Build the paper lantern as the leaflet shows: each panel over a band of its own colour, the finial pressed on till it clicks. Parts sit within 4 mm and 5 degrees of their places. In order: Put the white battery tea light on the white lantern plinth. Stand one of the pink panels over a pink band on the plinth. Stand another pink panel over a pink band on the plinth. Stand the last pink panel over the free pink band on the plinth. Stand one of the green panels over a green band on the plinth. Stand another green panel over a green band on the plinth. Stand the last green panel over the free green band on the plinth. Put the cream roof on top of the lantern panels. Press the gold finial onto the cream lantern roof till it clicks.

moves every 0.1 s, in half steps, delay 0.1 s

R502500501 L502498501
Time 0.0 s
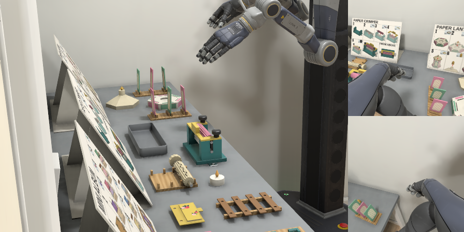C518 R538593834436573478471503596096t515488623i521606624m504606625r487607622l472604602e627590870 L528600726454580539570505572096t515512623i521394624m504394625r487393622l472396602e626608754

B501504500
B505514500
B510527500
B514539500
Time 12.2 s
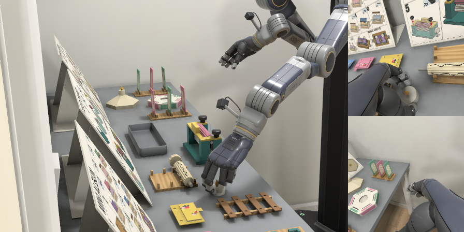C518 R546623783436574478471503596096t515488623i521606624m504606625r487607622l472604602e635620820 L521654583486598512569501572037t515480624i524428625m506429625r490460566l478461560e597592653

Lt500499500i500505500m500505500
Lt500498500i500501500m500501500
L501492503t500492498i499502499m500503498r500500498l501500499
L501488503t501486497i499503499m500504498r500500497l501500497
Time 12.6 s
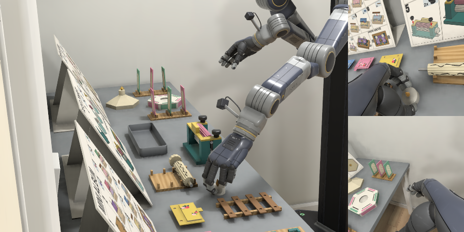C518 R546623783436574478471503596096t515488623i521606624m504606625r487607622l472604602e635620820 L521654583486598512569501572033t515480625i524432626m506432626r490460566l478461560e597592653

L501480503t501484496i499506498m500507497
L501474503t501486497r500500497l501500497
L501472503i499508498m500508497r500500497l500500497
L503476503
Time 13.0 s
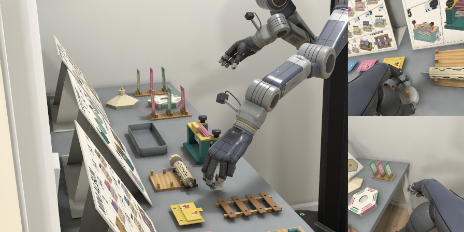C518 R546623783436574478471503596096t515488623i521606624m504606625r487607622l472604602e635620820 L521649583486598512569501572031t516477624i524432625m506432625r491460563l479461557e597593654

L503484503t500486497r499500497l500500498
L501494503r499500497l500499498
hold
Lr500499497l500499498
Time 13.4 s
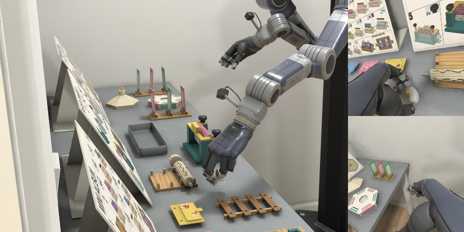C518 R546623783436574478471503596096t515488623i521606624m504606625r487607622l472604602e635620820 L521647583486598512569501572030t515477624i523432625m506432625r490460559l479460554e597594654

hold
hold
L501472503r500499499l500499499
L500444506
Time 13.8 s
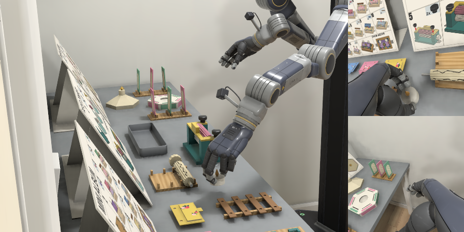C518 R546623783436574478471503596096t515488623i521606624m504606625r487607622l472604602e635620820 L521647583486598512569501572030t515477624i523432625m506432625r490459557l478459552e597594654

L497420520500502500500
L494412536500506500500r500498499
L491418561500508500500
L490434581501512498500
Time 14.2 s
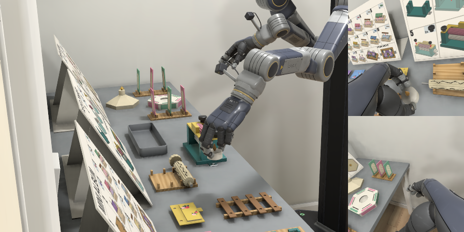C518 R546623783436574478471503596096t515488623i521606624m504606625r487607622l472604602e635620820 L520629588486598512571501570030t515477624i523432625m506432625r490457556l478458551e597596656

L489458598501516498500
L486478605502516501500
L483492608502516501500
L479498612503516499500
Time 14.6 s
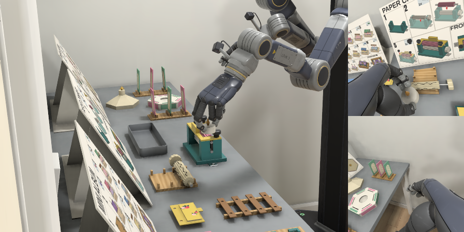C518 R546623783436574478471503596096t515488623i521606624m504606625r487607622l472604602e635620820 L517621610488598513578501562030t515477624i523432625m506432625r490457556l478458551e596605664

L478500611503516499500
L478500609500518500500
L481500608500518500500
L483502608502516501500
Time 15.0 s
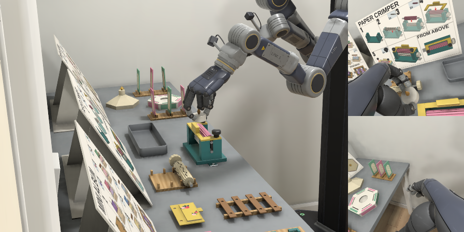C518 R546623783436574478471503596096t515488623i521606624m504606625r487607622l472604602e635620820 L512621634490598515586501552030t515477624i523432625m506432625r490457556l478458551e595612673

L485502607502516501500
L486502605502516501500
L481502606500516500500
L478500609501516498500
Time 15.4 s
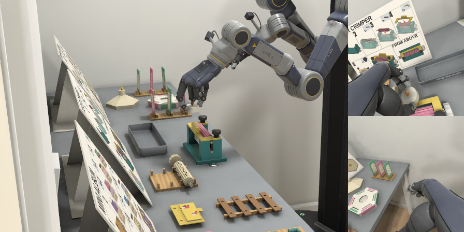C518 R546623783436574478471503596096t515488623i521606624m504606625r487607622l472604602e635620820 L508622658491598517591501541030t515477624i523432625m506432625r490457556l478458551e595617681

L480498610503516499500
L483496608502516501500
L485498607500516500500
L485498607500516500500
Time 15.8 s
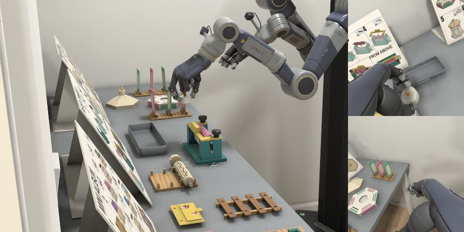C518 R546623783436574478471503596096t515488623i521606624m504606625r487607622l472604602e634620820 L503622682494598518596501529030t515477624i523432625m506432625r490457556l478458551e594619688

L483498607502516501500
L481498606502516501500
L483500607500516500500e486490522
L483498607499516502500
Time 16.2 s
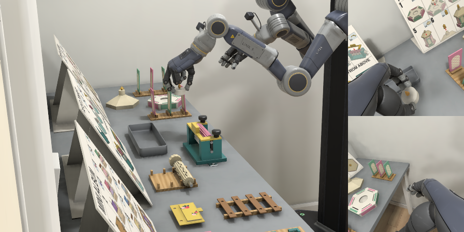C518 R546623784436574478471503596096t515488623i521606624m504606625r487607622l472604602e634620820 L499622706496598519599501517030t515477624i523432625m506432625r490457556l478458551e591618695

L483498607501516503500
L483498607502516501500
L483498607502516501500
L483498608501516503500
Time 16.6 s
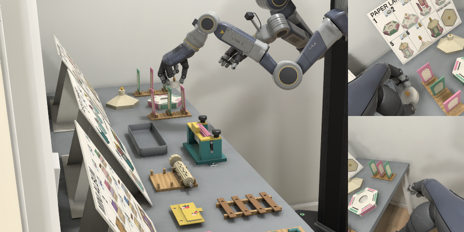C518 R546623784436574478471503596096t515488623i521606624m504606625r487607622l472604602e635620820 L495622730498598519600501505030t515477624i523432625m506432625r490457556l478458551e586615702

L483500608501516503500
L483502607500516500500
L481502606500516500500
L481506606501516503500
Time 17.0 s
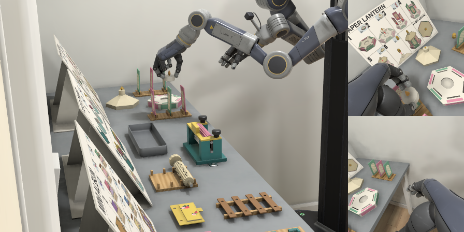C518 R546623784436574478471503596096t515488623i521606624m504606625r487607622l472604602e635620820 L491623755501598519600501492030t515477624i523432625m506432625r490457556l478458551e581609711

L482524600501514503500
L484544588502512501500
L489568566502510501500
L495584545501506503500
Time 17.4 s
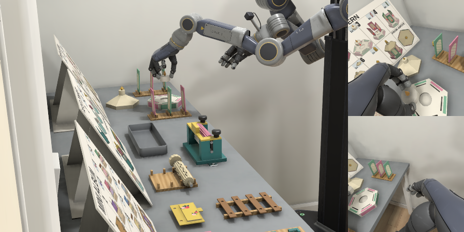C518 R546623784436574478471503596096t515488623i521606624m504606625r487607622l472604602e635620820 L486630776503598520598501481030t515477624i523432625m506432625r490457556l478458551e577600722

L500574523501504503500
L502552507
L502530501
L503512499
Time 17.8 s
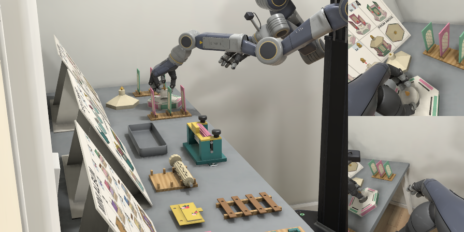C518 R546623784436574478471503596096t515488623i521606624m504606625r487607622l472604602e635620820 L486645781503598520598501479030t515477624i523432625m506432625r490457556l478458551e578600726

L503504497
hold
hold
hold
hold
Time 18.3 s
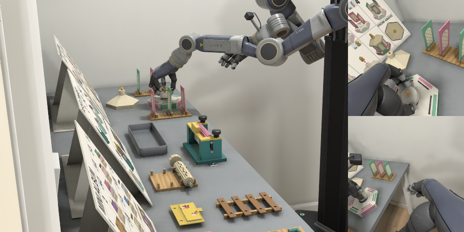C518 R546623784436574478471503596096t515488623i521606624m504606625r487607622l472604602e635620820 L486646781503598520598502479030t515477624i523432625m506432625r490457556l478458551e579601726

hold
L501500496
L502500494
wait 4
L504498499
L505500498501500503500
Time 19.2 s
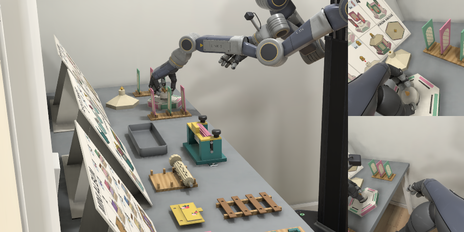C518 R546623784436574478471503596096t515488623i521606624m504606625r487607622l472604602e635620820 L486646780503598520598502479030t515477624i523432625m506432625r490457556l478458551e579601726

hold
L503500497
L503500497499500502500
hold
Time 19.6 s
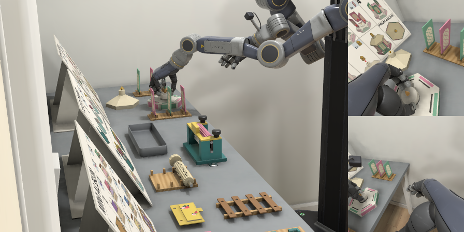C518 R546623784436574478471503596096t515488623i521606624m504606625r487607622l472604602e635620820 L486646780502598521598503479030t515477624i523432625m506432625r490457556l478458551e579603725

L503502499
L503506499
L502506501
L502504501
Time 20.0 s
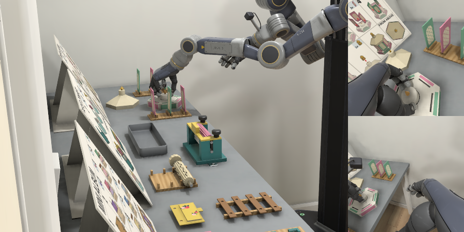C518 R546623784436574478471503596096t515488623i521606624m504606625r487607622l472604602e635620820 L486647779501598520598503479030t515477624i523432625m506432625r490457556l478458551e580603725

hold
hold
Lt501489498i500505499m500506499
Lt500496500i500502500m500502500
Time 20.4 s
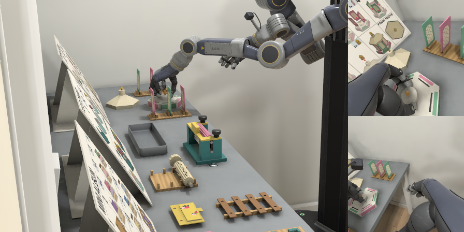C518 R546623784436574478471503596096t515488623i521606624m504606625r487607622l472604602e635620820 L486648780501598520598503479030t515477624i524432625m506432625r490457556l478458551e580603725

Lt500501500i500499500m500499500
Lt500502500i499498500m500498500
Lt500503500i500497500m500497500
Lt500504500i500496500m500496500
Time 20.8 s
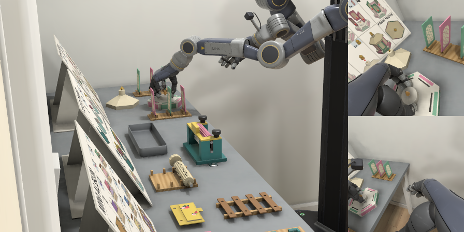C518 R546623784436574478471503596096t515488623i521606624m504606625r487607622l472604602e635620820 L486648780501598520598503479035t515480624i523430625m506430626r490457556l478458551e580603725

Lt500507500i500491500m500490500r500501502l500500502
Li500492500r500502506l501502505
Li500494500r500502504l500501503
Lr500503504l501502505
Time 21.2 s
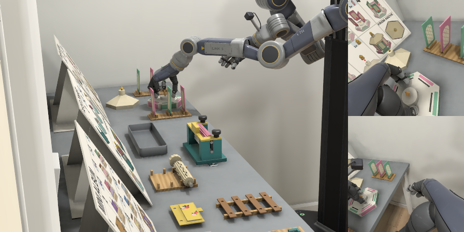C518 R546623784436574478471503596096t515488623i521606624m504606625r487607622l472604602e635620820 L486648780501598520598503479050t515486624i524422625m506421626r490458560l478460554e580603725

Lr500502504l500501504
hold
hold
L503490499r500499502l501500501
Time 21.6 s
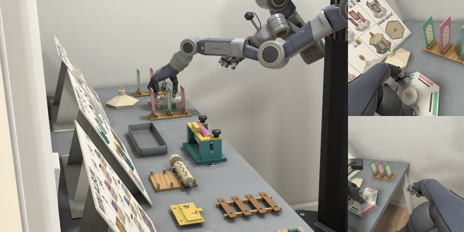C518 R546623784436574478471503596096t515488623i521606624m504606625r487607622l472604602e635620820 L486648780501598520598503479052t515487624i524420625m506420626r490461564l478461559e580603725

L503480499
L503466499
L505456498502498501500
L509444486502494501500
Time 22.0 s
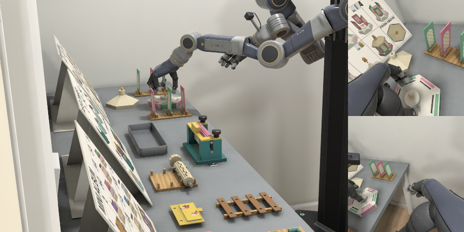C518 R546623784436574478471503596096t515488623i521606624m504606625r487607622l472604602e635620820 L486643780501598521598504479052t515487624i524420625m506420626r490460566l479461560e579603725

L516436472503490499500
L528440451507482498500
L540450429510474497500
L546462419510470495500
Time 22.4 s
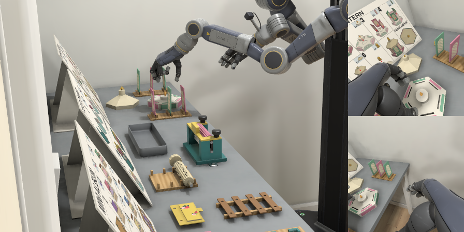C518 R546623784436574478471503596096t515488623i521606624m504606625r487607622l472604602e635620820 L491630771499597525599504490052t515487624i524420625m506420626r490460566l479461560e581607721

L546470419512468496500
L545482421511470498500
L541492426510472497500
L530510445506478496500
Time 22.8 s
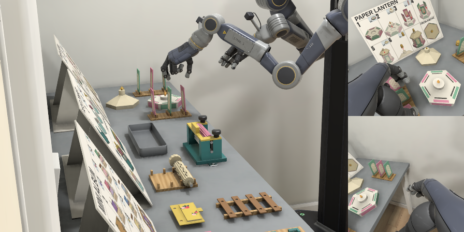C518 R546623784436574478471503596096t515488623i521606624m504606625r487607622l472604602e635620820 L500624754493594532599502514052t515487624i524420625m506420626r490460566l479461560e589617713

L518524466503488497500
L510520484503496499500
hold
hold
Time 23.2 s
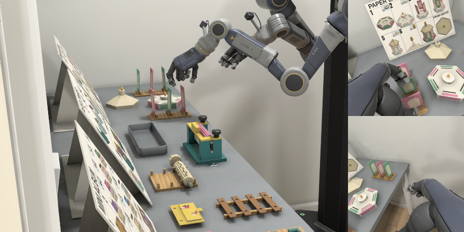C518 R546623784436574478471503596096t515488623i521606624m504606625r487607622l472604602e635620820 L503628748492593535597500523052t515487624i524420625m506420626r490460566l479461560e595622710

hold
hold
L502508501t500496500i500503500m500504500
L501516503t500488500i500512500m500512500
L501522503500498500500t500488500i500512500m500513500
